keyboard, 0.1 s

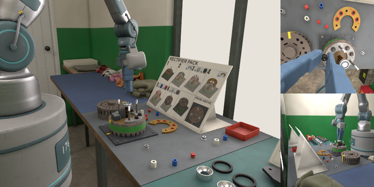R -49 242 917, 3 99 -10, 27 -10 -96, 14. Camera 399, 0 27 96, 100 0 0

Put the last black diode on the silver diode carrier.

> a3 f1 s7 e1 x4
